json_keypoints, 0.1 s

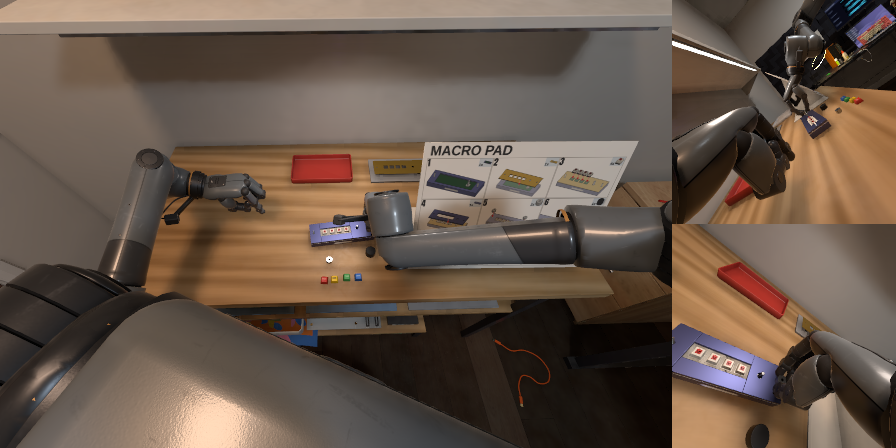R 495 85 42, 1 0 -100, 96 28 0, 6, tips 18 36 123, 25 61 125, 6 56 124, -13 40 59. L 420 359 66, 25 -47 -85, -40 75 -53, 0, tips 23 -44 81, 23 -47 124, 6 -44 75, -13 -41 67. Head 22 56. Camera 116 27 595, 52 21 -83, 37 -93 0
{"right": {"points": [494.2, 85.2, 162.5, 482.1, 81.1, 42.4, 507.5, 88.4, 42.5], "thumb": [17.5, 35.5, 122.8], "index": [24.7, 60.9, 124.9], "middle": [5.6, 56.0, 124.2], "ring": [-13.3, 40.4, 58.8]}, "left": {"points": [389.6, 415.3, 167.7, 415.7, 366.7, 60.7, 423.8, 351.8, 71.3], "thumb": [23.2, -44.1, 80.6], "index": [23.4, -46.8, 123.7], "middle": [5.6, -44.0, 74.6], "ring": [-13.1, -40.6, 66.9]}, "head": [0.382, 0.978]}

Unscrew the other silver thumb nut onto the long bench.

{"right": {"points": [494.6, 84.3, 162.3, 486.6, 79.0, 42.3, 504.0, 88.9, 42.3], "thumb": [17.3, 40.6, 121.1], "index": [24.7, 54.7, 122.7], "middle": [5.6, 53.1, 122.2], "ring": [-13.2, 41.2, 58.0]}, "left": {"points": [389.6, 414.9, 167.7, 415.8, 366.4, 60.7, 423.9, 351.4, 71.3], "thumb": [23.4, -43.8, 80.6], "index": [23.7, -46.3, 123.5], "middle": [5.6, -43.6, 75.2], "ring": [-13.2, -40.6, 66.8]}}
